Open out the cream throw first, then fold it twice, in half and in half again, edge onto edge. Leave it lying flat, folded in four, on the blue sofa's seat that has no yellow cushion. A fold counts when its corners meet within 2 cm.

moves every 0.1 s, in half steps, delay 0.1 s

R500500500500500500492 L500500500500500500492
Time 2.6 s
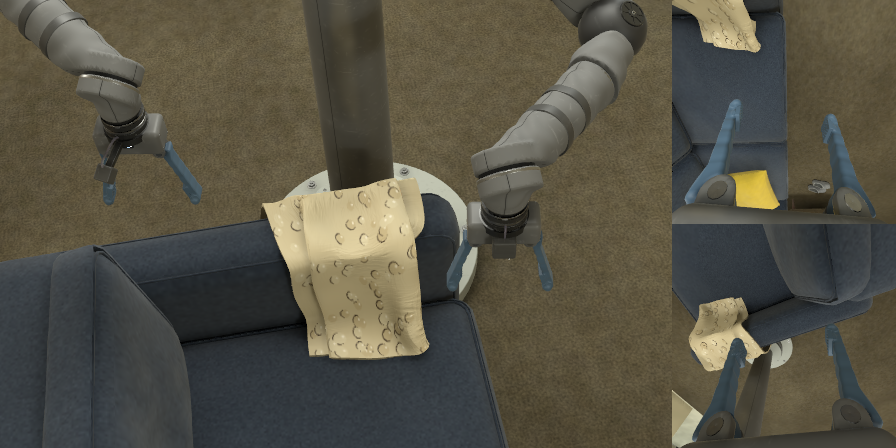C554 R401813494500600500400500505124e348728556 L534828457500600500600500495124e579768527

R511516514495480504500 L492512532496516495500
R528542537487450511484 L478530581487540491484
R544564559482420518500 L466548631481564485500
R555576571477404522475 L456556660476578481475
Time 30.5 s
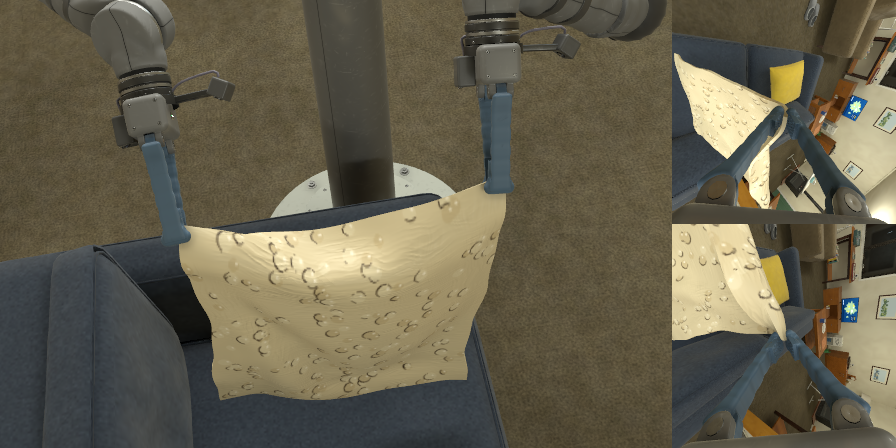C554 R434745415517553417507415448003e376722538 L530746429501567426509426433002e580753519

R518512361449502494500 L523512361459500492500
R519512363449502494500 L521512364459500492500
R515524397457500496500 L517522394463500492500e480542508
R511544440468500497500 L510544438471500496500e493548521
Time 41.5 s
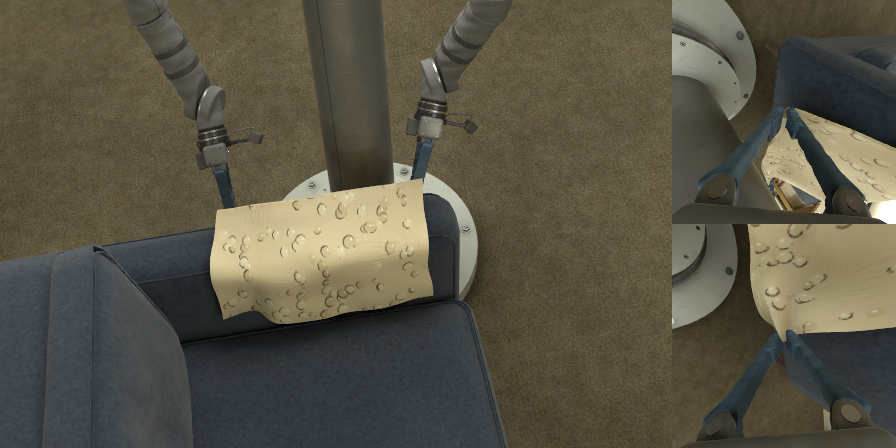C554 R406934573516572432510431429003e375808633 L503934586475570433510433426002e547811617

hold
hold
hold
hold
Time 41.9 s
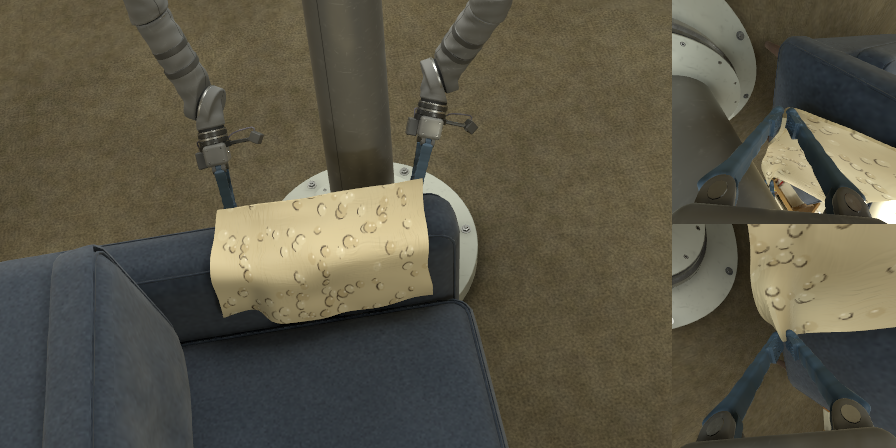C554 R406934573516572432510431429003e375808633 L503934586475570433510433426002e547811617

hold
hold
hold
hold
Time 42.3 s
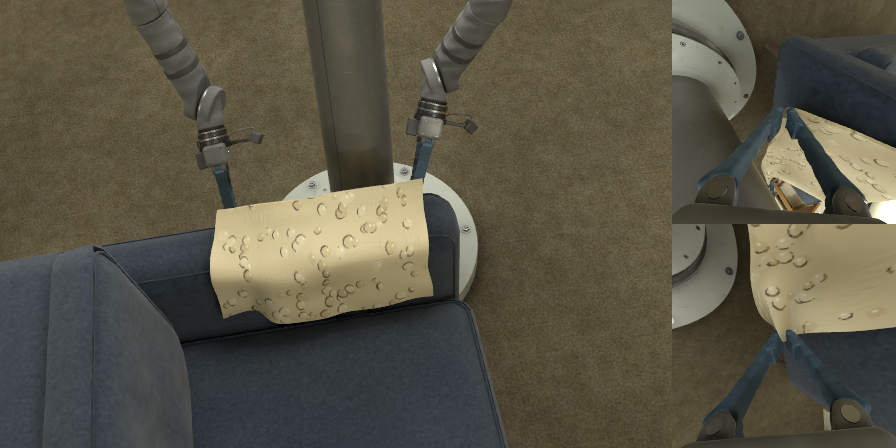C554 R406934573516572432510431429003e375808633 L503934586475570433510433426002e547811617

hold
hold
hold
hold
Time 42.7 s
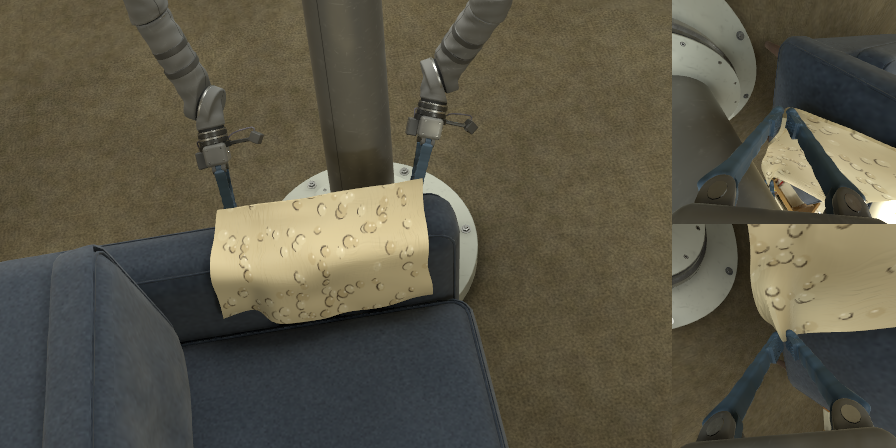C554 R406934573516572432510431429003e375808633 L503934586475570433510433426002e547811617

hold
R501500498 L501504503502498501500
L500510504504498500500
R500498496 L498514508505498498500
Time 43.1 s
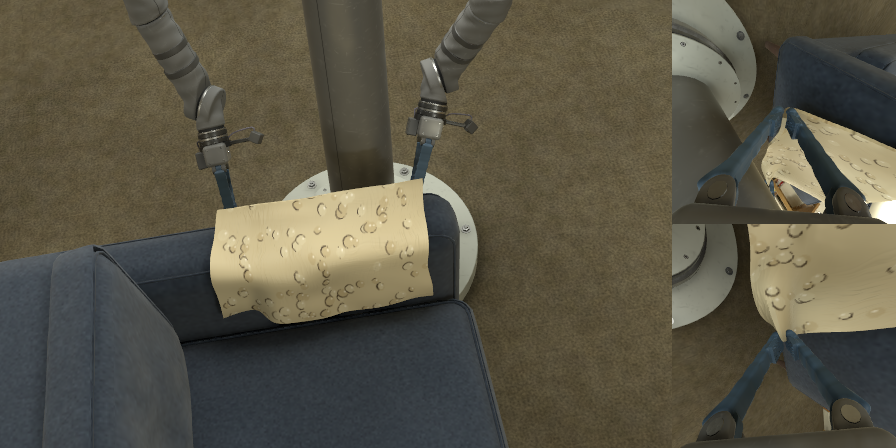C554 R406934573516572432510431429003e375808633 L503935586475570433510433426002e547811617

R500498496500500500528 L500514509505498498529
R497496496 L502508510505498498500
R494496499500500500540 L507502508504500500540
R488494501 L511496506503500499540
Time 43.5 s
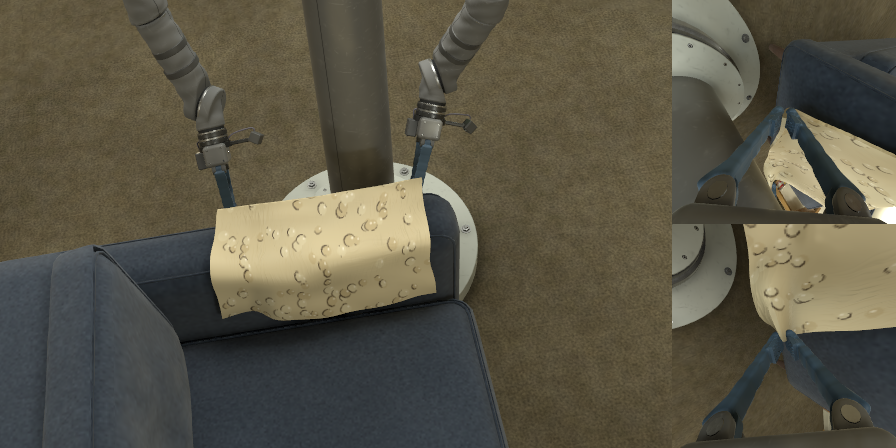C554 R406933573516572432510431429006e375807633 L503936587476572435511435425002e545811616

R485494503500500500540 L515494506502500501540
R480490503500500500516 L520488506500500500540
R476484503500500500504 L524482506500500500522
R468474501 L530470507499498497500
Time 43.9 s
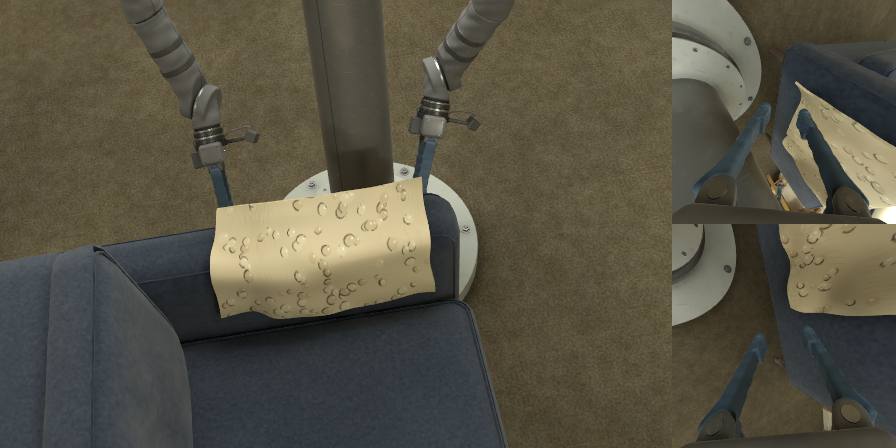C554 R404932573516572432510431429058e373806633 L506935588476572435510436424042e548810617

R463464501500500500503 L537458506497498496519
R462448499 L538442504497496496500
R467434494 L535428498496496495500
R477416484498502499500 L526410489496496495500
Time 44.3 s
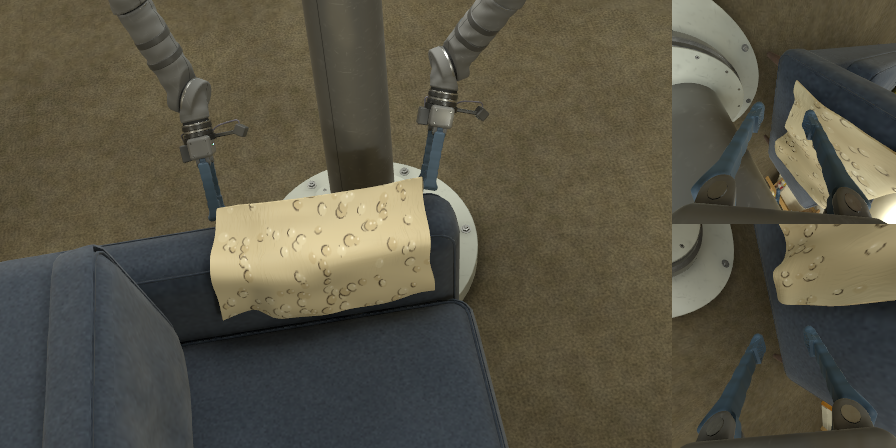C554 R398925573516572433510431428061e364800637 L512927589479573434510435425062e561805622

R490400477496502500500 L516394477494496495500
R503386468 L505380464494496495500e583442527
R513376462495502502500 L495370457493496496500
R521372455495502502500e445444514 L489366452493496496500
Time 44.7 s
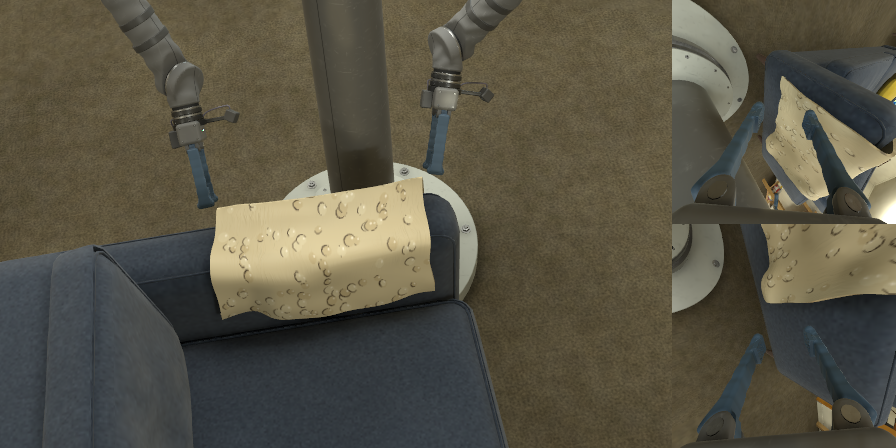C554 R396911570515571432509430429061e356794642 L514912586482572433510434426062e572798626

R528374454492502503500e451452504 L485368447493496496500
R535382450492502503500 L477376441493496496500
R538392448492502503500 L471386433493496496500
R546402442490504502500 L465396428
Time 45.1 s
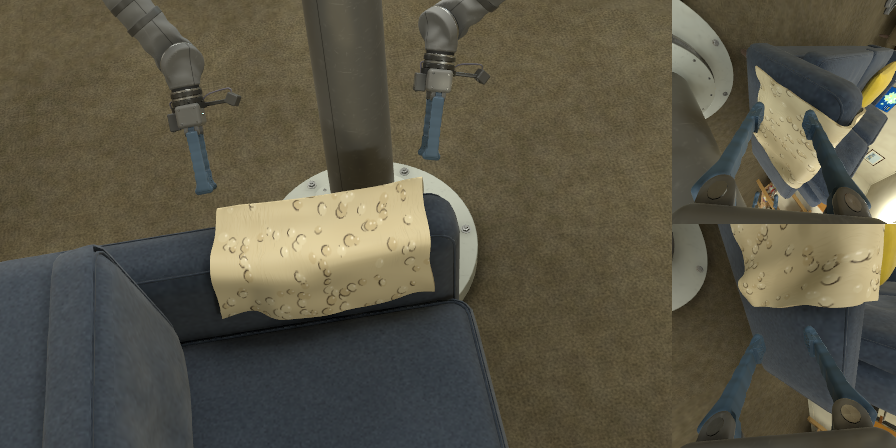C554 R401892562513569429510428431061e348786644 L511892578485571431510432428062e581790629

R547408439490504502500 L462404422495498497500
R550412438490504502500 L460406421e503504490
R548416442491502500500 L461412423496498498500e497510489
R535440458 L470436444
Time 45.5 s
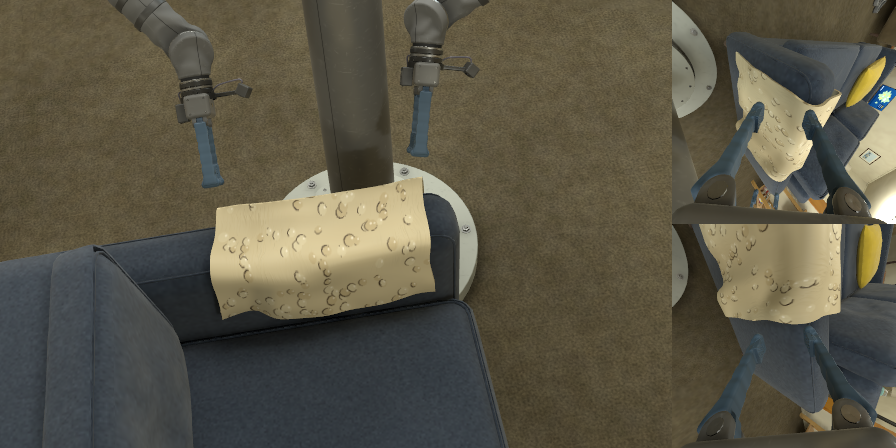C554 R408877553511566426509425434061e347785642 L505877566487570429510430429062e583788629

L483464468
R509486491
hold
hold
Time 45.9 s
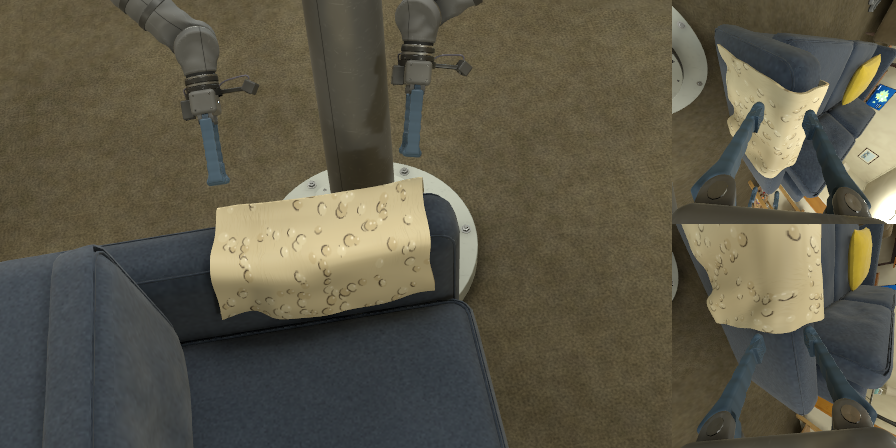C554 R411871549511565425509424436061e347785640 L502871561487569429510430430062e583789628

hold
hold
hold
R503526477506500501500 L501508489
R506548454512500502500 L501516480499498497500
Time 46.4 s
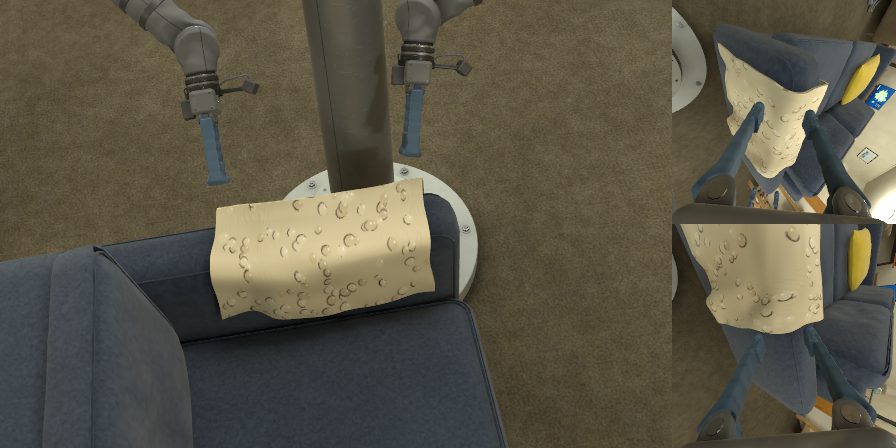C554 R412871549511564424509424436061e347785640 L502871560487569429510429430062e583789628

R508560441514500503500 L502522474
R509556448514500503500 L501522476
R506550463 L504518479
R506542471 L503516481
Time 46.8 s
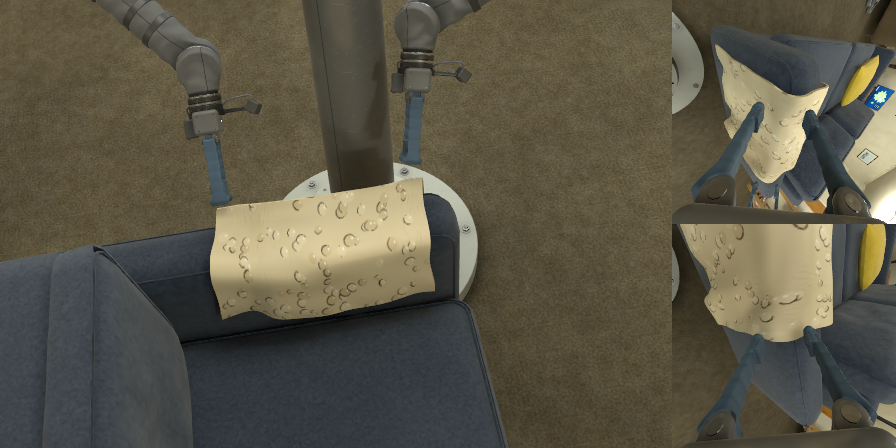C554 R413880541510570429510428431061e351792631 L503874557489569428510429430062e581792626

R504528475 L503514486
R504514475 L502512488
R502510474 L501510489
R502508470 L502508488
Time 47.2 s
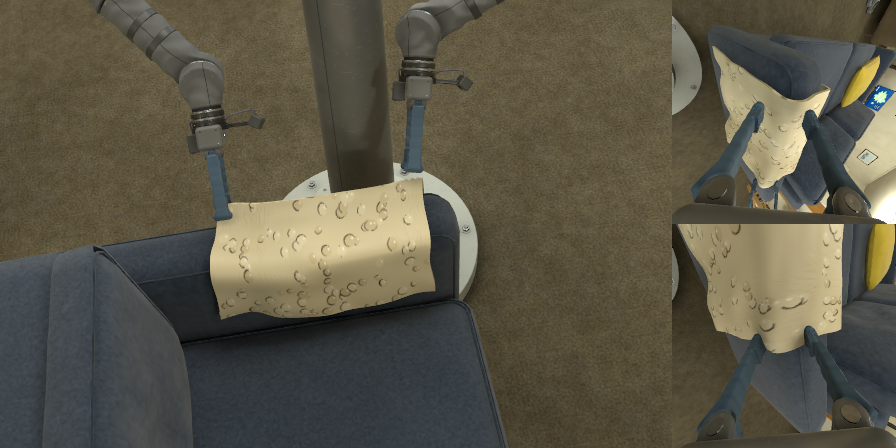C554 R413883538510570429510429431062e353793629 L503876554489569428510429430062e581793625

R503508468 L501508489
R502508470 L502510488
R501500480e499500475 L502518483
R499492493 L503526477
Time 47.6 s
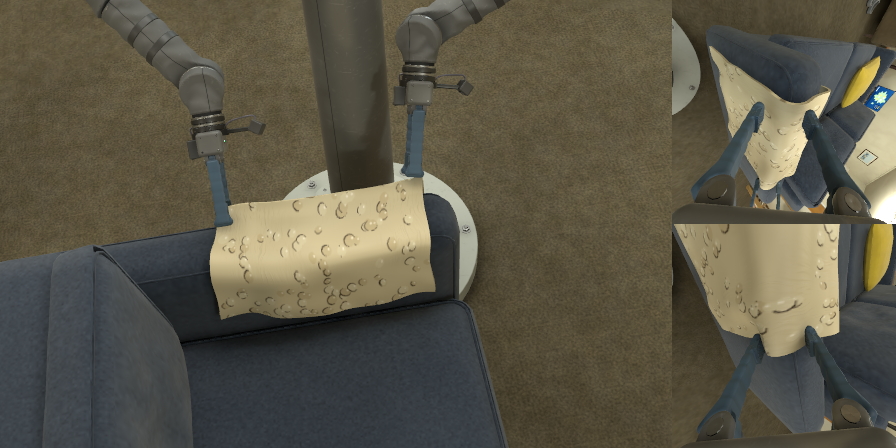C554 R414883534510570429510428431062e353794627 L503877553489569428510429430062e580793624

R497494505 L504532471
R496498512502500501490 L504532471500500500485
R497498514502500501490 L504520479
R499492511500500500490 L502504488502500501469
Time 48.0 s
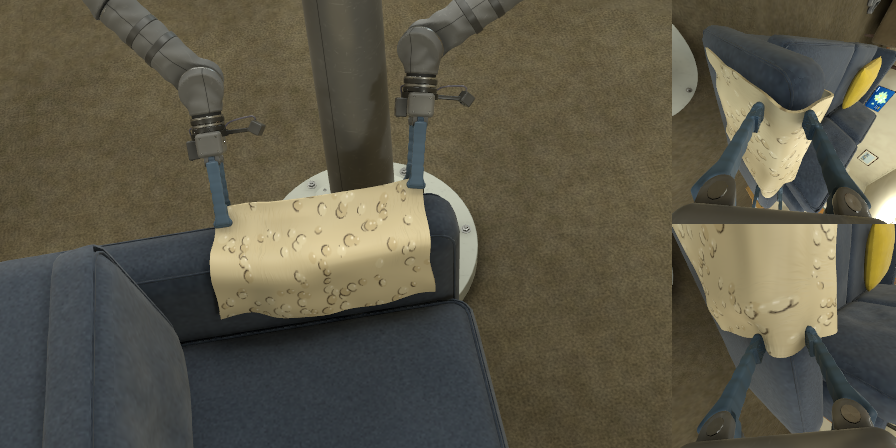C554 R414882534510571430510429430061e353794626 L504881549489569428510429430062e579795621

R499488506 L500492496
R501484503 L501486498500500500460
R499486502500500500490 L501486503501500498490
R500484500500500500490 L502492505501500498490
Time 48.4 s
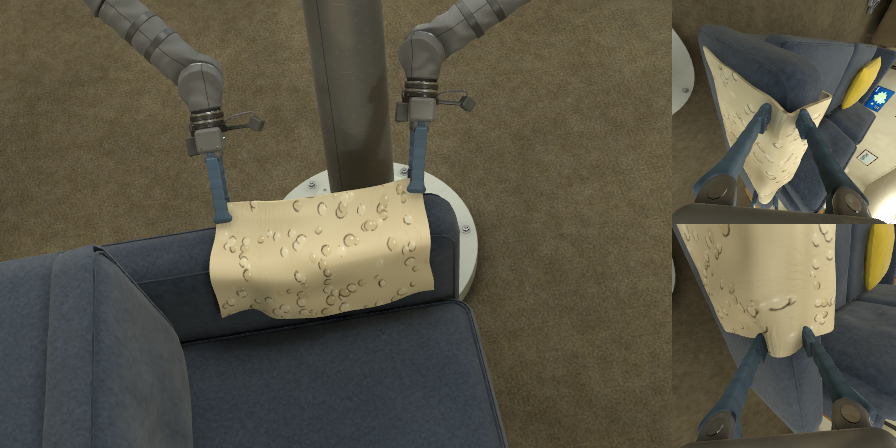C554 R413881535510571430510429430047e351793627 L504880548489569428510429430027e580795621

R500484500500500500490 L501492498500500500490
R499484502500500500490 L501488498500500500490
R499486502500500500490 L500486500500500500469
R499488502500500500490 L502488496
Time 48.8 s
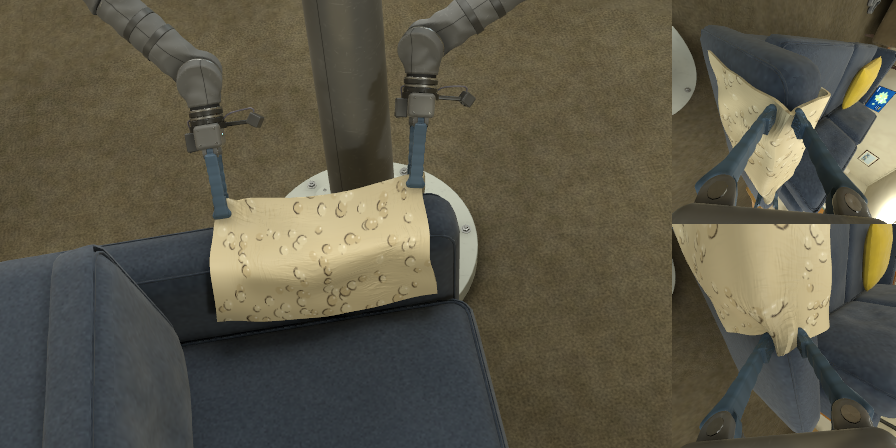C554 R413878535510571430510429430027e350792627 L504878548489569429509429430017e580795622

R500484500500500500490 L502486496
R500476500500500500490 L502476496
R500460496500500500493 L503458490e515490497
R501448494500500500493 L503446481
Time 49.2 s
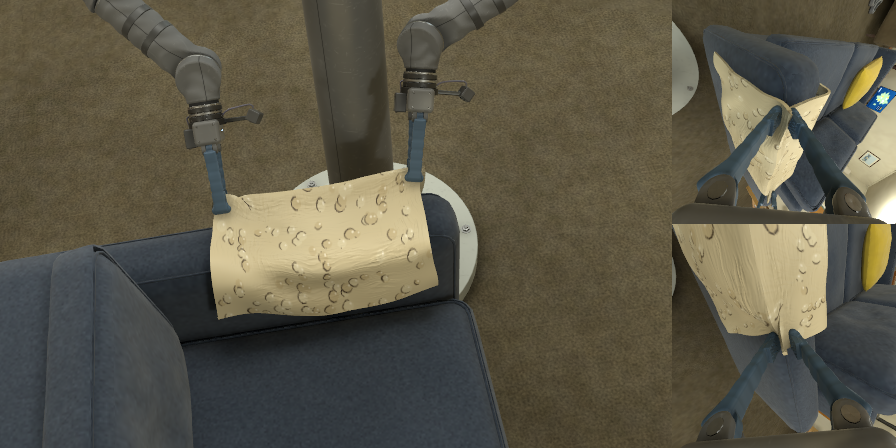C554 R413876535510571430510429430013e350791627 L504877550489570429510430429006e581794622

R502454492 L503448481
L502460483
hold
hold
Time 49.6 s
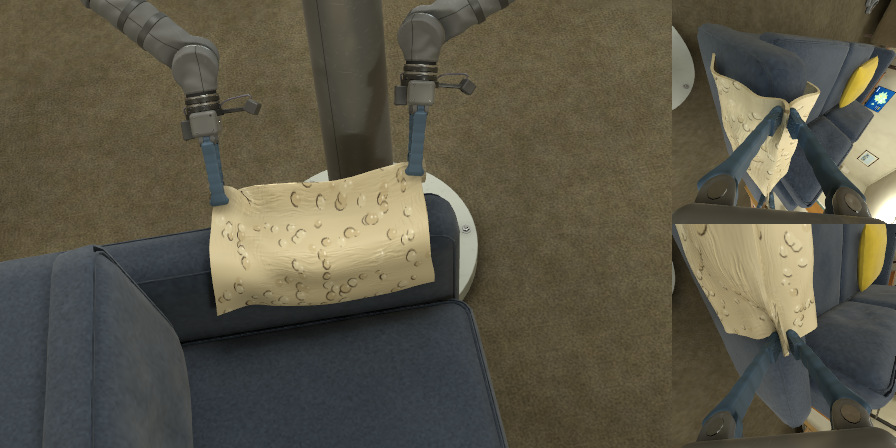C554 R414869535510571430510429430006e347789627 L504870547489569429510429430004e583793622

L500498500
hold
hold
hold
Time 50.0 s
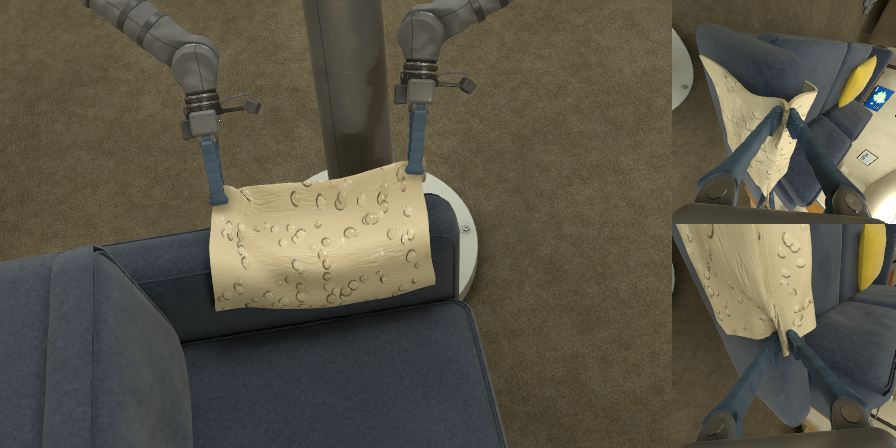C554 R414869534510571430510429430006e347789627 L504869547489569428509429430004e583792622

hold
hold
hold
hold
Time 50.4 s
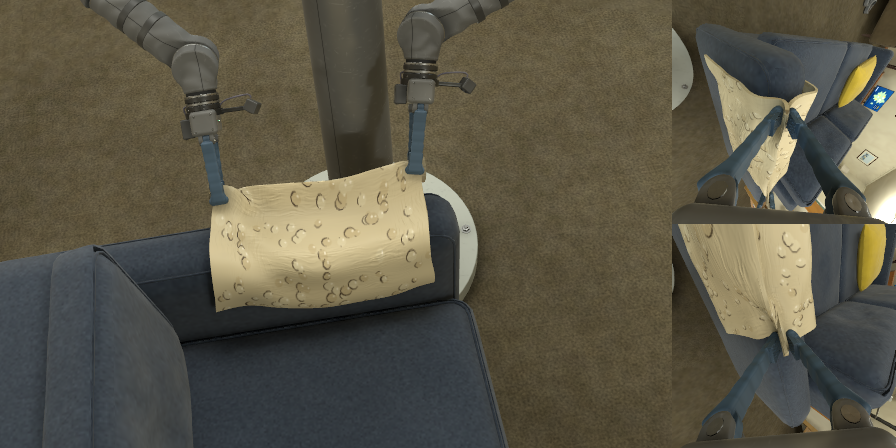C554 R414869534510571430510429430006e347789627 L504869547489569428509429430004e583792622

hold
hold
hold
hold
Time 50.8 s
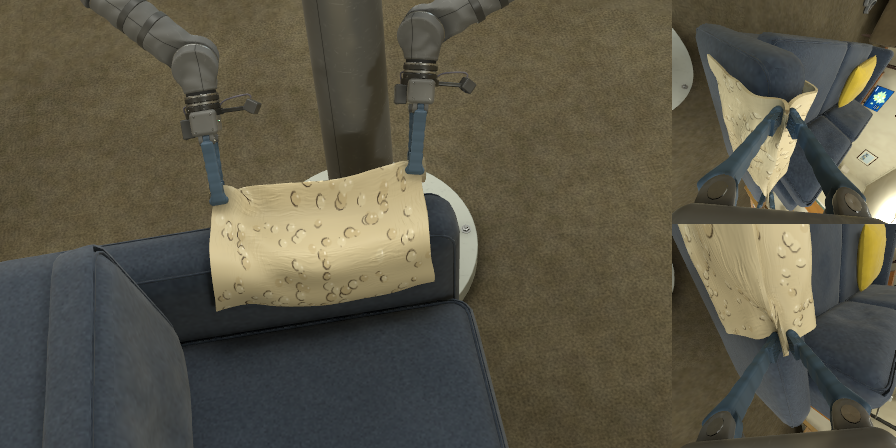C554 R414869535510571430510429430006e347789627 L504869547489569428509429430004e583792622

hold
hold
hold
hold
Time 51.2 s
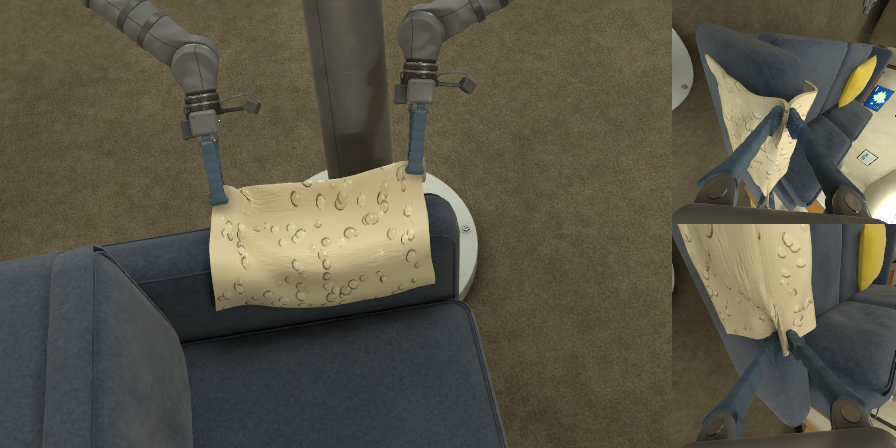C554 R414869535510571430510429430006e347789627 L504869547489569428509429430004e583792622

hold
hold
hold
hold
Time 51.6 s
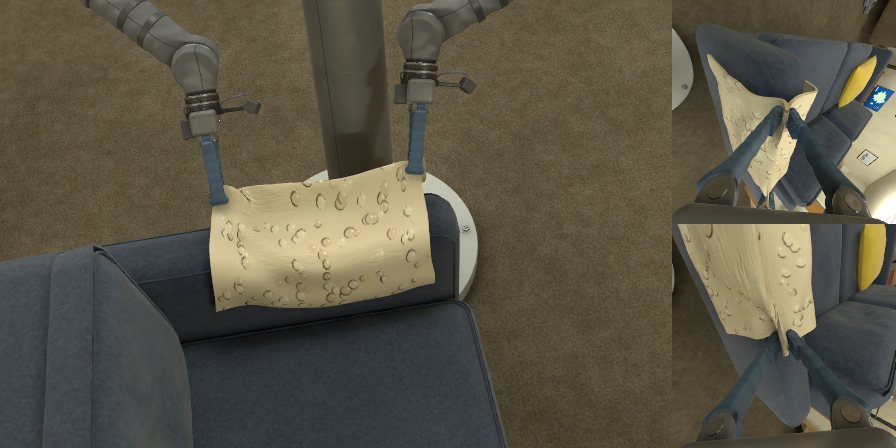C554 R414869535510571430510429430006e347789627 L504869547489569428509429430004e583792622

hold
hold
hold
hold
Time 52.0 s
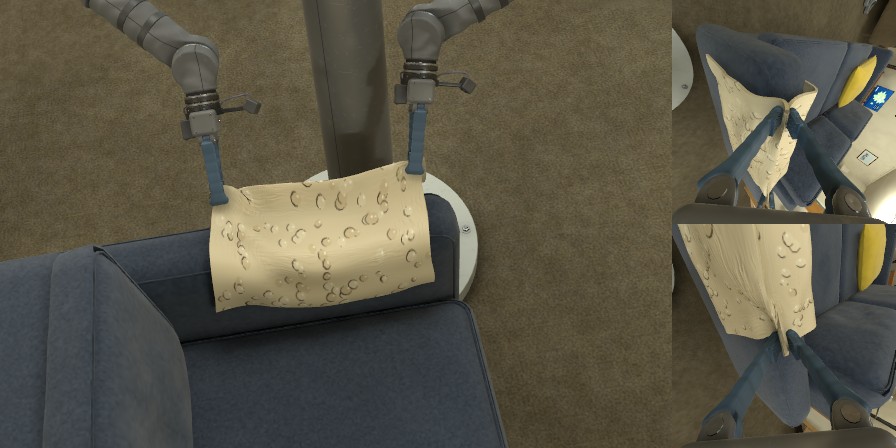C554 R414869534510571430510429430006e347789627 L504869547489569428509429430004e583792622

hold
R502470470509500500500 L508472471518498500500e508498488
R506440440518500500500 L514442442533496501500e514504464
R508414414524498501500 L518416417546496502500
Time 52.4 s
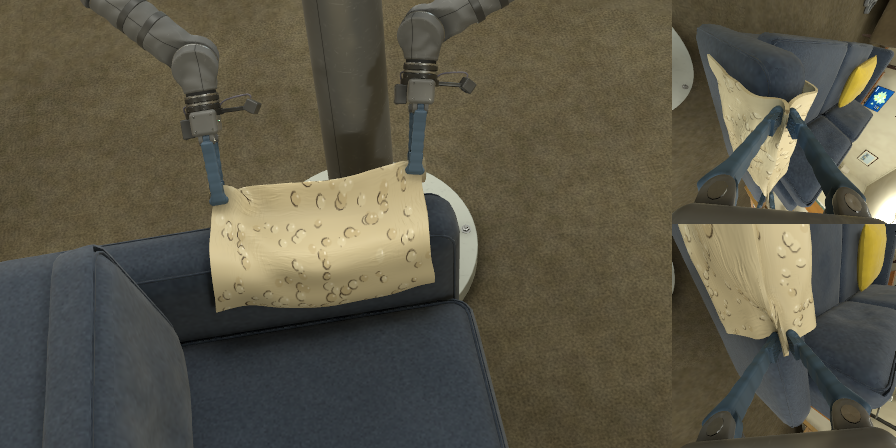C554 R414869534510571430510430430006e347788626 L504869546490570429510430429004e583792622

R513406410529498501500 L516406413553498503500
R513404410530496502500 L514402417555500503500
R516398413530498502500 L515398420553502503500e461554392
R515392418529498501500e507466373 L515394420551502502500e444558377
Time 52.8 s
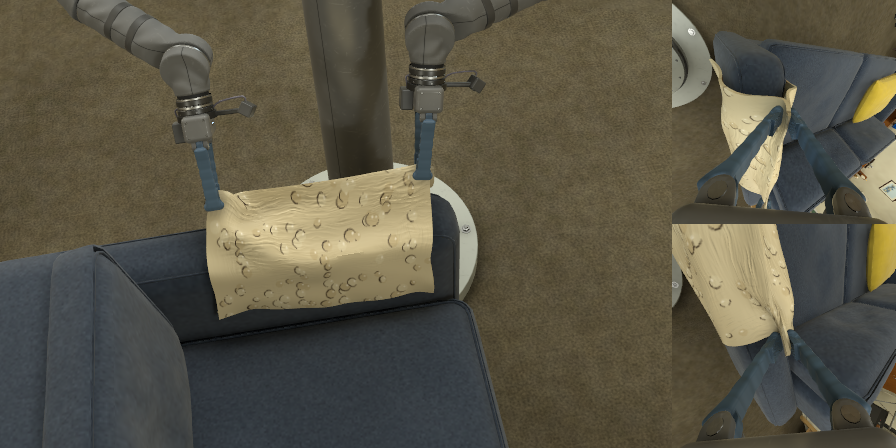C554 R415855520510580440510440421006e345786611 L508856533491586449512450414004e584796611

R518382430529502501500e511460375 L517382423546504502500e441552357
R518370444527506500500 L520370427540508501500e470520322
R520360461526510502500 L522358431532512499500e535454280
R523350478524512501500 L527350435524514497500e578396266
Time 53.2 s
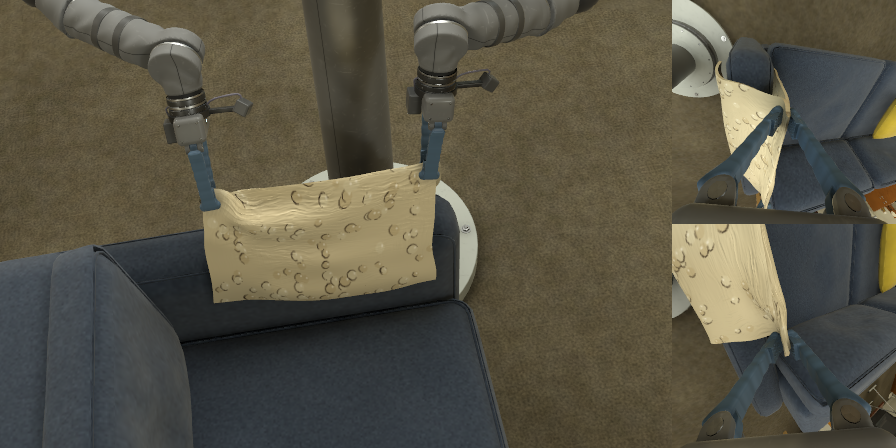C554 R418835508509589455509454412006e347778587 L510835519489596474511476404004e578802582

R528350490524516501500 L534348439521516495500e592358282
R537354503525520499500 L543354439518518496500e580350323
R556372518526528498500 L548370433516526495500e564358368
R582398538532538494500 L558398422512534495500e550380411
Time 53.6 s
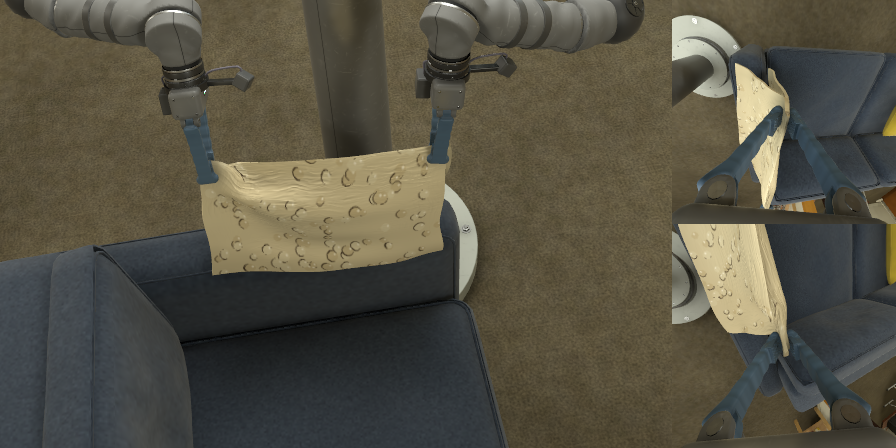C554 R422814506506593464503464407006e349770574 L514815510489598483502484401004e588787556

R609426559536548492500 L566426412509546496500
R632454575540556487500 L573452403505554496500e523442469
R648470588543562486500 L578468396502562496500e509464478
R656480594547566484500 L583478392498564495500e505468478
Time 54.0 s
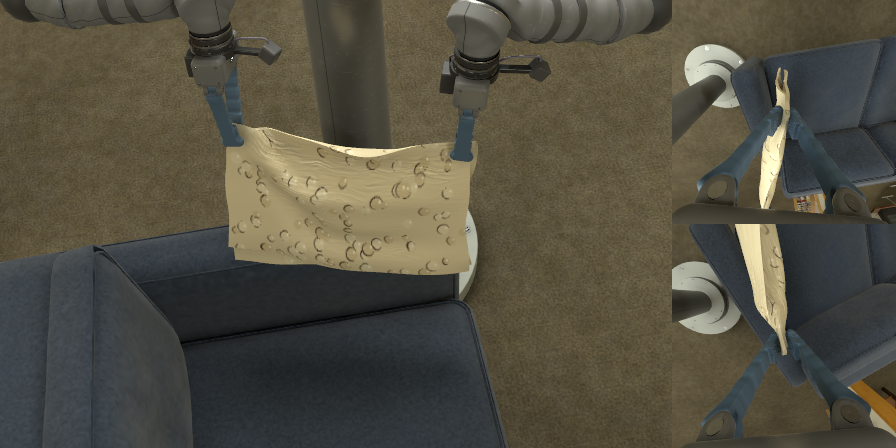C554 R440800515504598482477483404006e362753551 L525800495489599492476490403004e595769543

R661484597547566484500 L583482392498566495500e498472474
R663486594543566482500 L579486399498566495500e496470469
R664490587540562480500 L570490408498564495500e494468468
R663494577534560477500 L557496424497560492500e491476470
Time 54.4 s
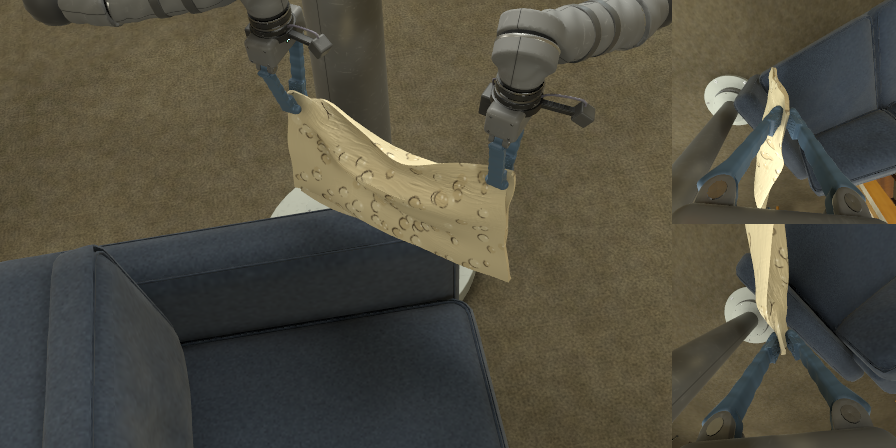C554 R464797529510599503445508417006e379746539 L538798478490599497444491417004e594764539

R662500570532556474500 L544500442497556492500e486486475
R661504563526552471500 L533504458497552492500e488492480
R662506557522550471500 L525508468497550492500e490490484
R661506554520548470500 L524508472497548492500e494488486
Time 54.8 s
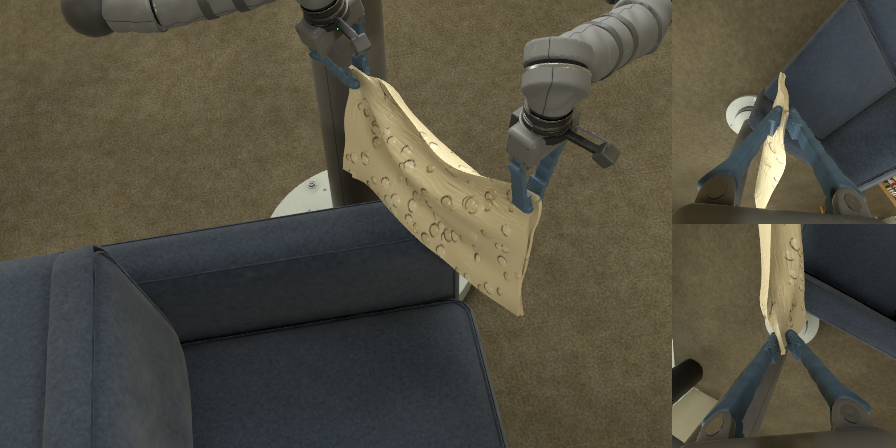C554 R486797539522597513427525436006e390750536 L544797470492600499424493435004e593762535

R662506552520548470500 L520510474497548492500e492490485
R661508550518548469500 L520508474499546493500e489494486
R663508551518548469500 L520510474499548493500e489494486
R661506550518548469500 L520508474499548493500e489496486
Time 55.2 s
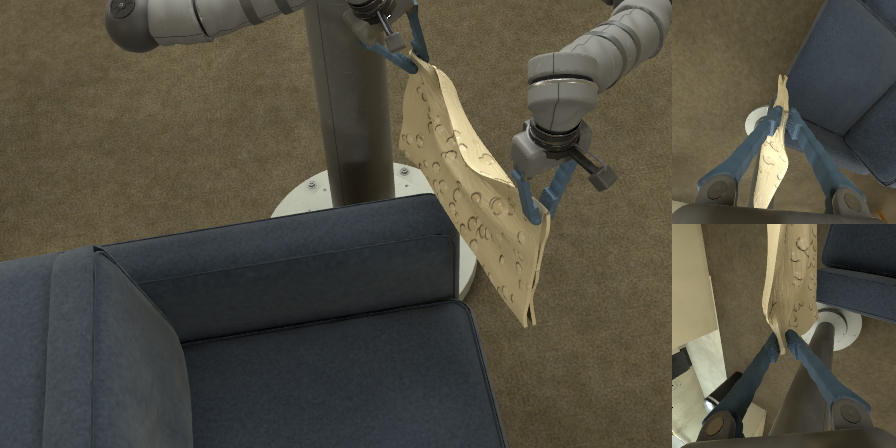C554 R510798547539591515419542459006e404759537 L548799465496600500410496457004e592761533

R643504545516544472500 L518508478499542493500
R599502531 L511504483498528495500
R555500515
hold
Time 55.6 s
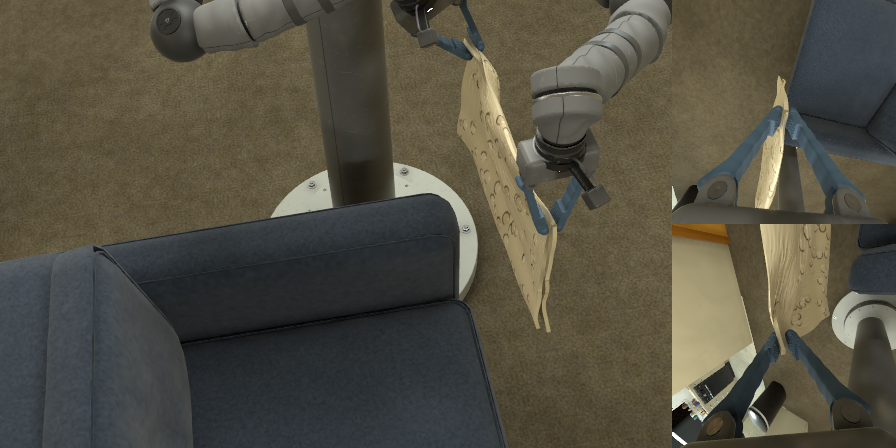C554 R533799554554584512418555481006e418769541 L551800462499600500402499478004e590760531

R508500502
hold
hold
hold
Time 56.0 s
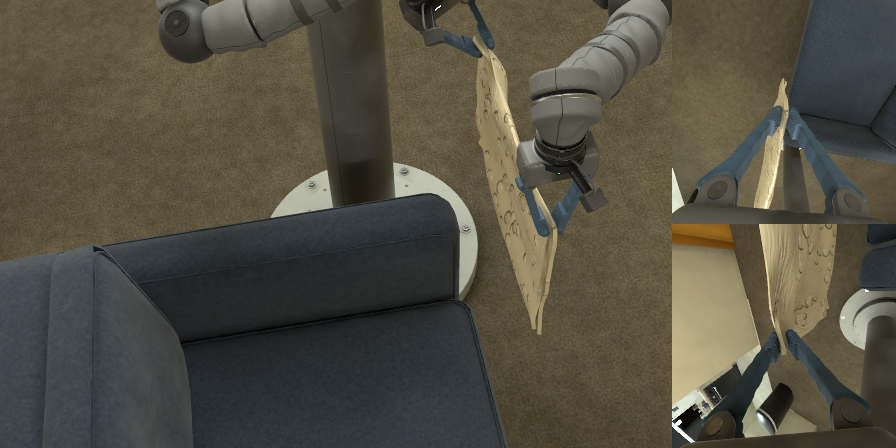C554 R535799554556582511419557484006e419770542 L551800461500600500402500481004e589761531

hold
hold
hold
hold
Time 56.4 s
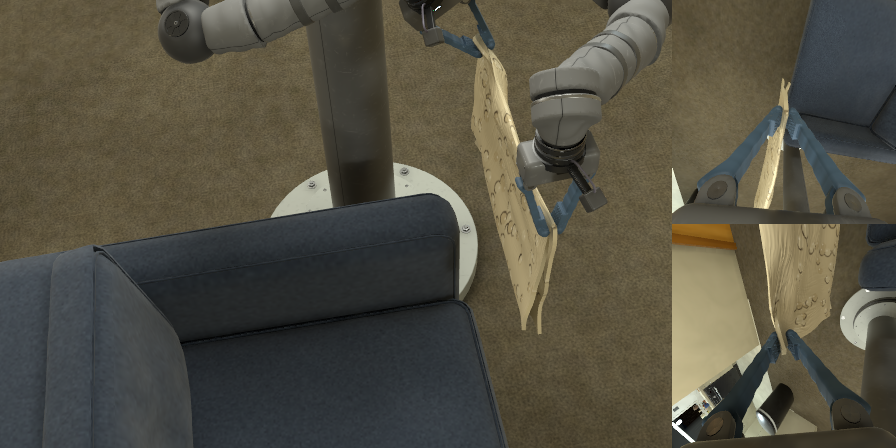C554 R535799554556582511419557484006e419770542 L551800461500600500402500481004e589761531

hold
hold
hold
hold
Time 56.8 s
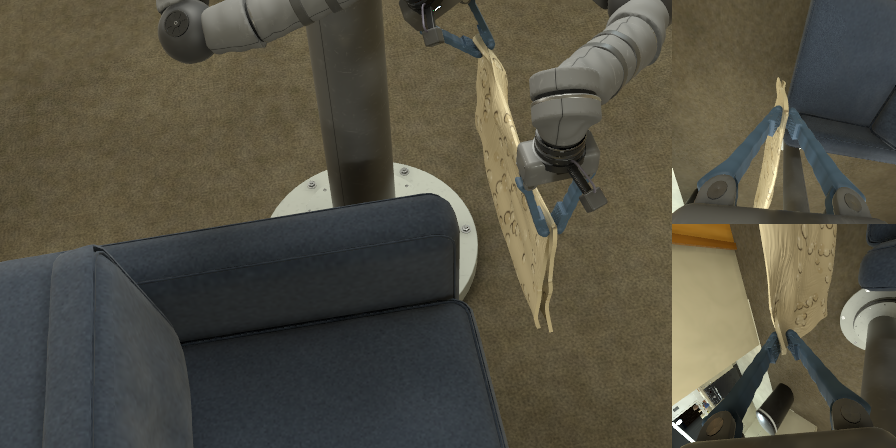C554 R535799554556582511419557484006e419770542 L551800461500600500402500480004e589761531

L500500500
hold
hold
hold
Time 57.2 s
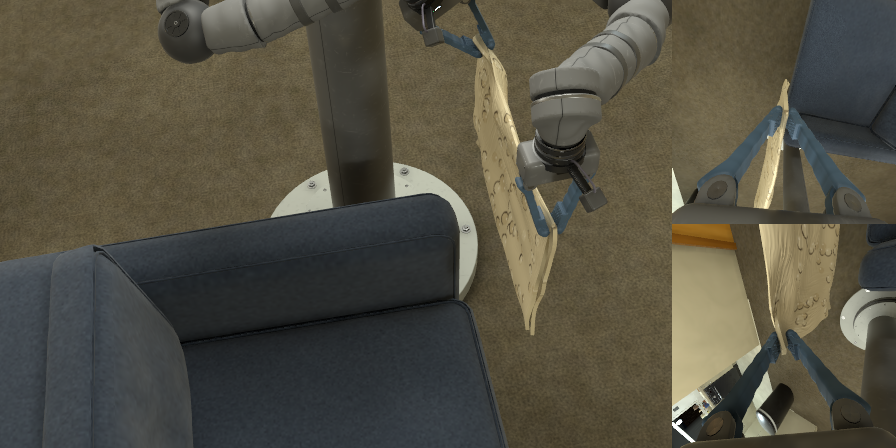C554 R535799554556582511419557484006e419770542 L551800461500600500402500480004e589761531

hold
hold
hold
hold
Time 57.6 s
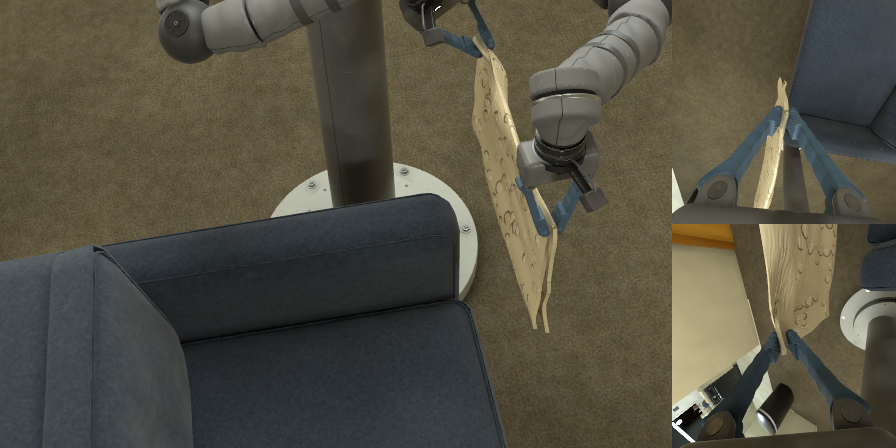C554 R535799554556582511419557484006e419770542 L551800461500600500402500480004e590761531

hold
hold
hold
hold
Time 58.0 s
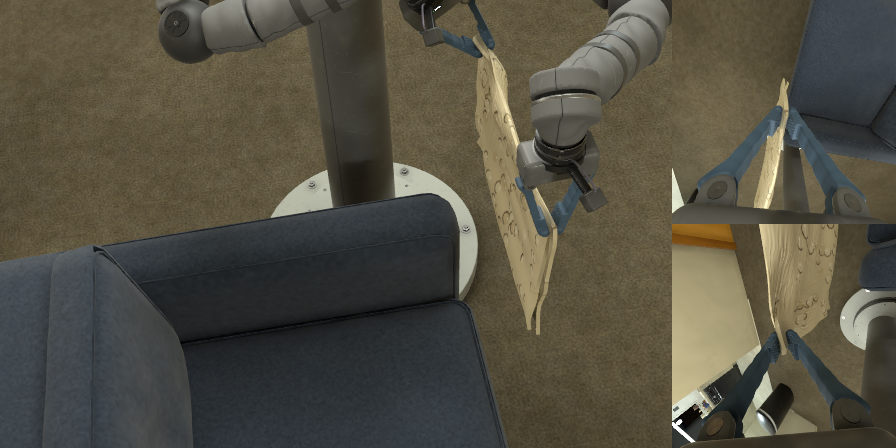C554 R535799554556582511419557484006e419770542 L551800461500600500402500480004e590761531

hold
hold
hold
hold
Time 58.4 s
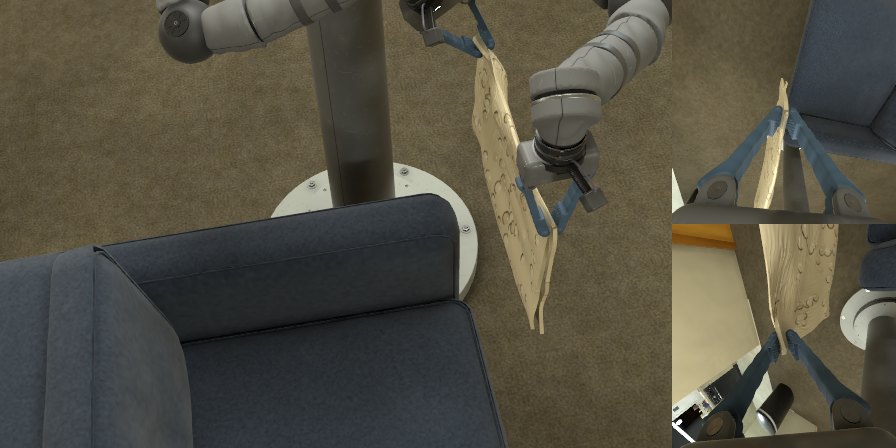C554 R535799554556582511419557484006e419770542 L551800461500600500402500480004e590761531

hold
R504528505501504498500 L495528502500504500500
R508558506501506498500 L490558502500508500500
R509584509501508498500 L485584503500510500500
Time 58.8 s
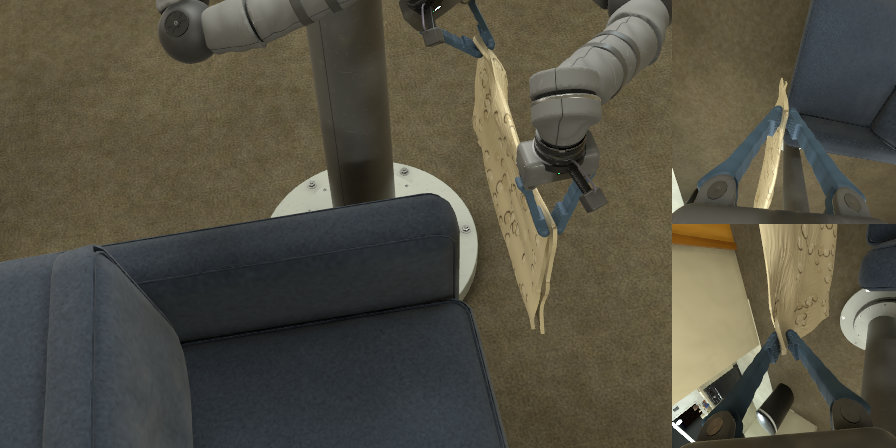C554 R536801555556582511419557485006e419773544 L551802462500600500402500481004e589763532

R505592507501508498500 L481594502498508499500
R497598505500506496500 L477598501498506499500e463570519
R487598503500504496500 L473600500e455572517
R473598500501504494500 L465598498498504499500e448568514
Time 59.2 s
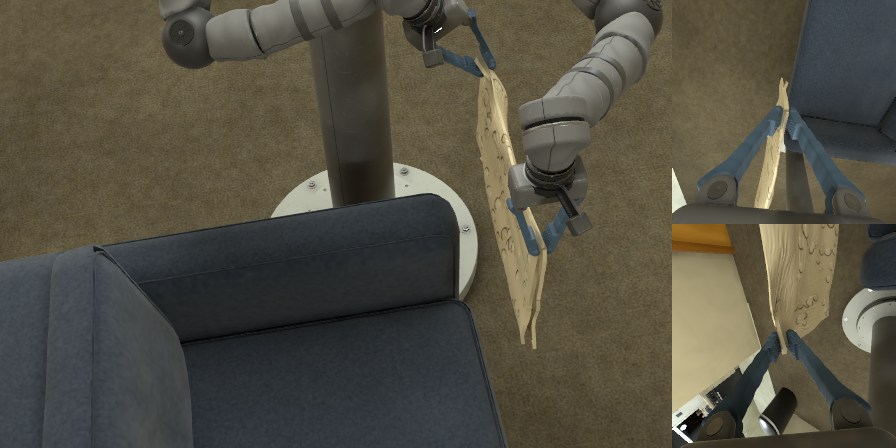C554 R537814555557581509419558488006e418780548 L548815462500600500401500485004e585770534

R462594496502502492500 L457594496499502497500e444562509
R445588494501502489500 L443588493
R430580491501500489500 L430580491498500495500
R418572489501500489500 L419574487498500495500
